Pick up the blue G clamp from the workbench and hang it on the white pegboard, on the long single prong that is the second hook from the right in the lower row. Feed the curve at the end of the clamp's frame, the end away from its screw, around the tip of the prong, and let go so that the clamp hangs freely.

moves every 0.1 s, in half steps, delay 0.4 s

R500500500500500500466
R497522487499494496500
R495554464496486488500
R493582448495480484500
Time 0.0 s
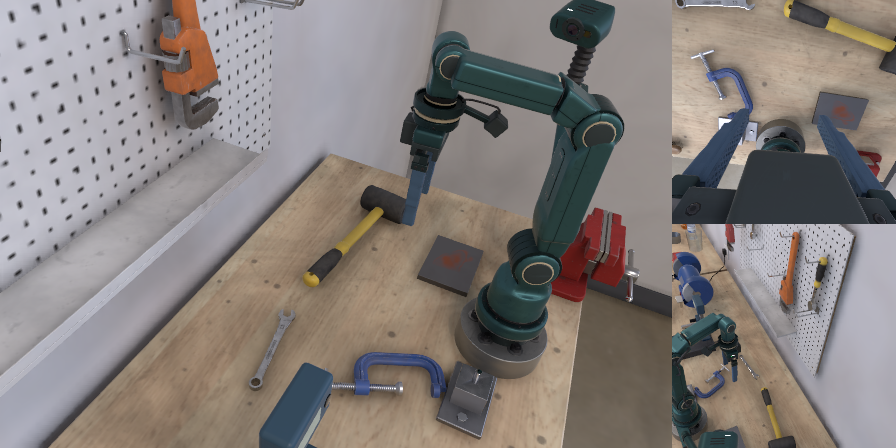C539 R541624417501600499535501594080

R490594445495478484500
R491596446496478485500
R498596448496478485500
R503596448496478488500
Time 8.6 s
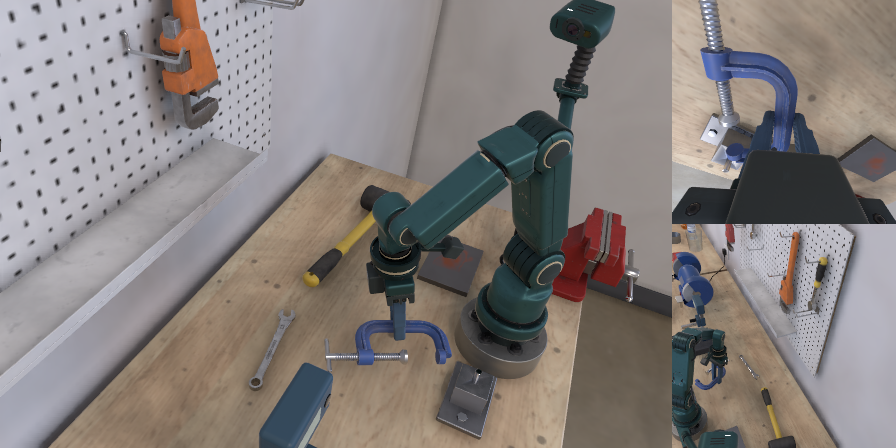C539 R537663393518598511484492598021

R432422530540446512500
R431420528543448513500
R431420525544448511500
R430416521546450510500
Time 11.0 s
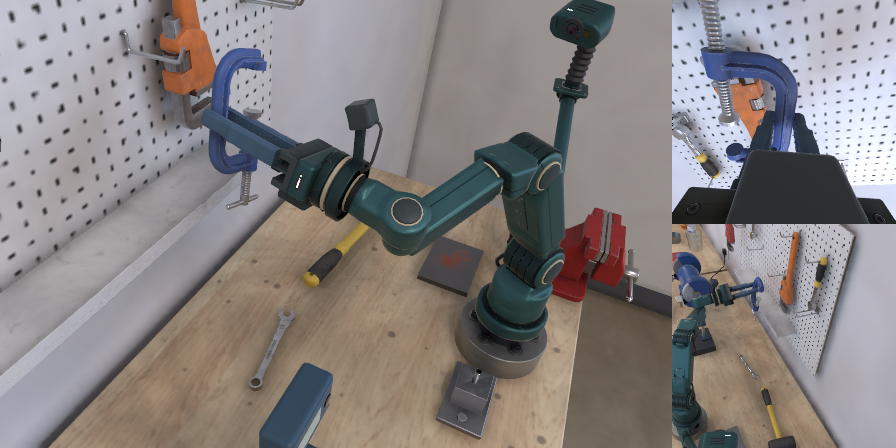C539 R469571384413481545458480411021

hold
hold
R478504514
R458508527502502499500
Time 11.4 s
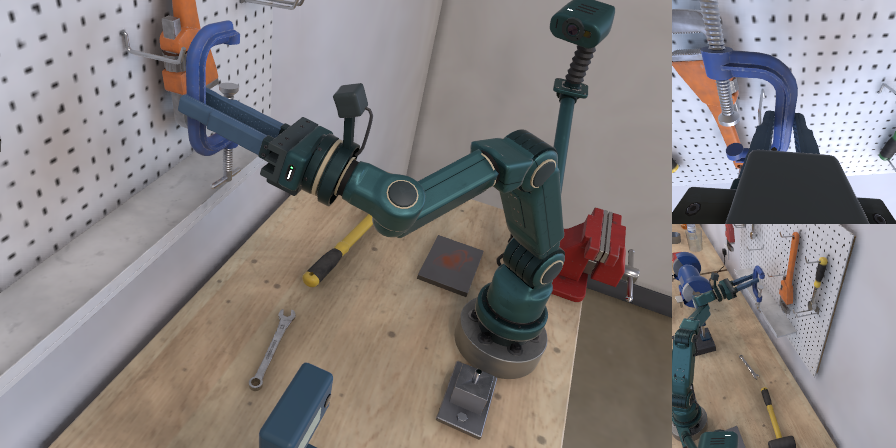C539 R467567381410478537465489407021

R446510531
R448506527
R456510519
R465516514
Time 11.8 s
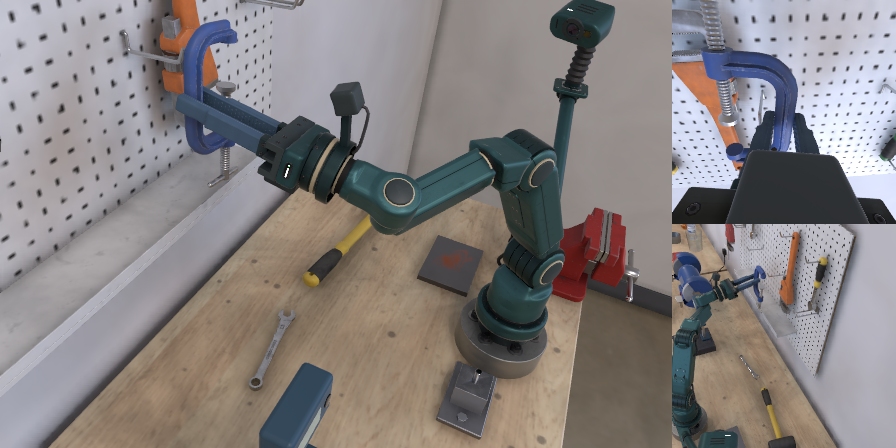C539 R463568383410478537464489407021

R476522511
R483522508
R491520505
R496516501
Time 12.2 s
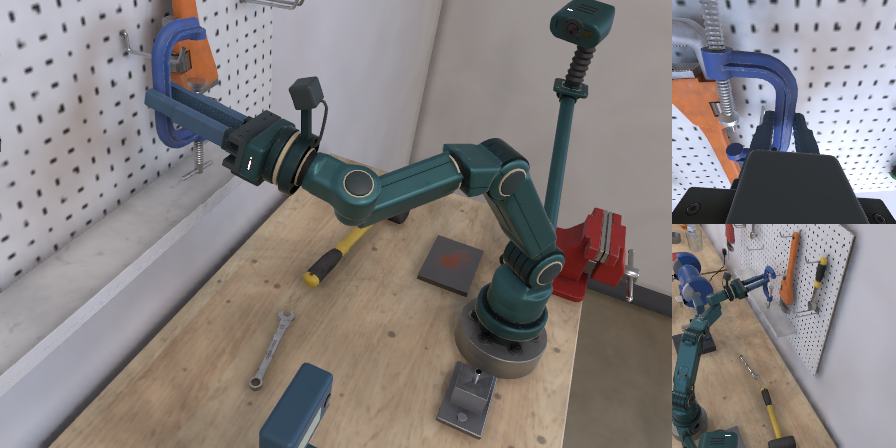C539 R455570387410479538464490407021

hold
hold
hold
R500504500500500500525
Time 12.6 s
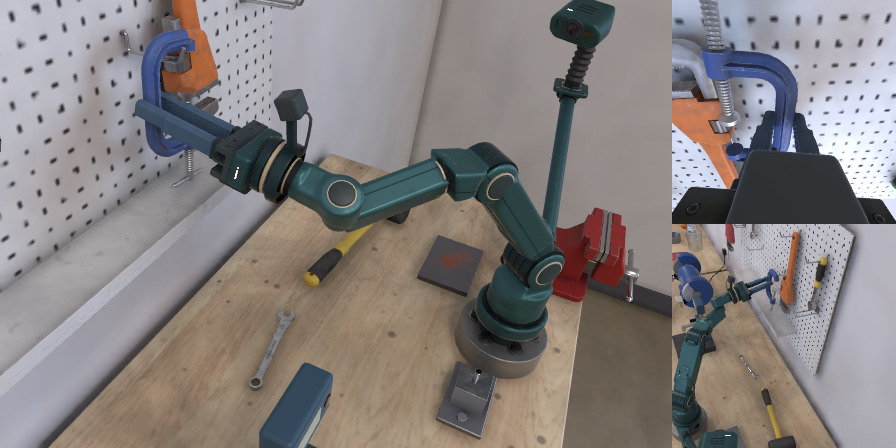C539 R453574388410478538464490407021

hold
hold
hold
R504500499
R521502494
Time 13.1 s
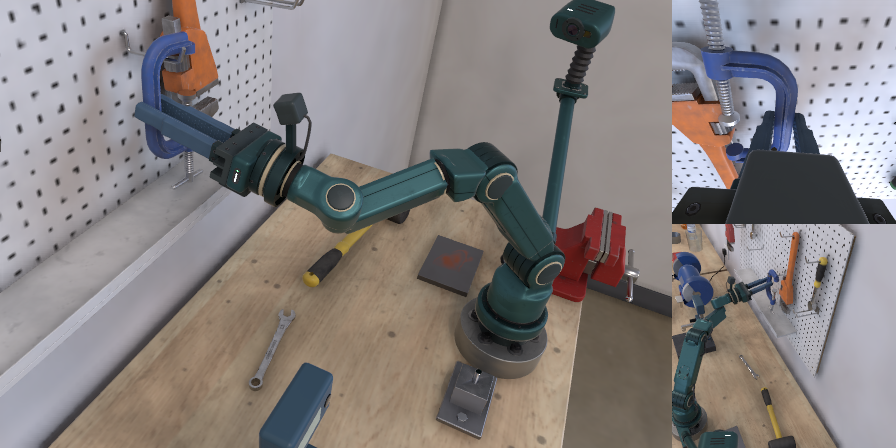C539 R453574388410478538464490407046

R542504486
R566508472
R586510461500500500534
R595512460
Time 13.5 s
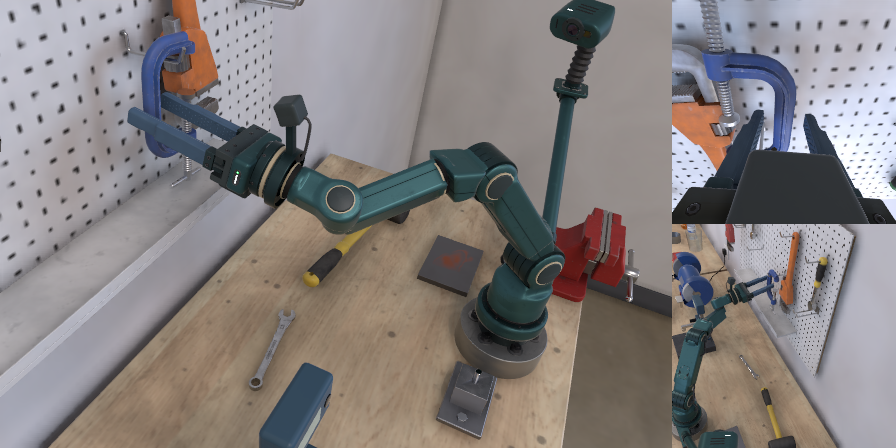C539 R453574388410478538464490407046

R593512467
R564508478
hold
hold
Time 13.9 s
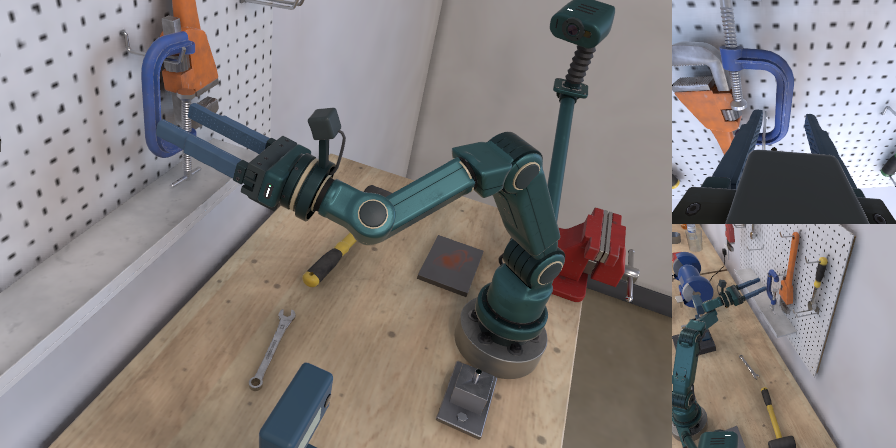C539 R466576383410478537464490407078

hold
hold
hold
hold
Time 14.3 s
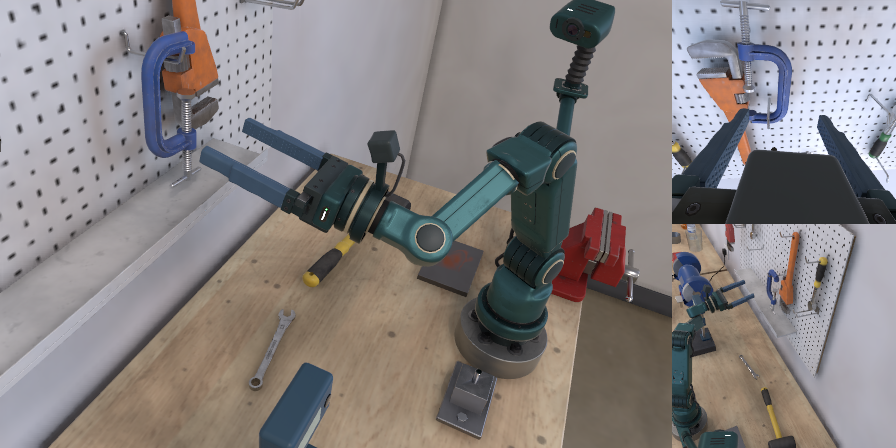C539 R476577379410478537464490407080

hold
hold
hold
hold
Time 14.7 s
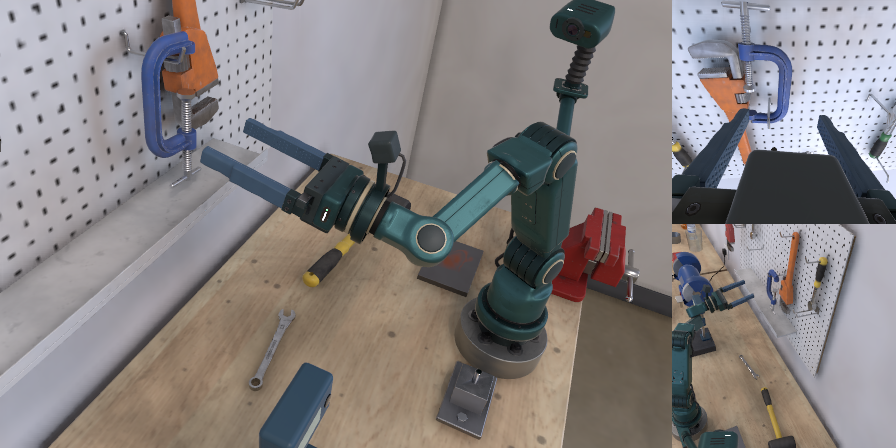C539 R476577379410478537464490407080

hold
hold
hold
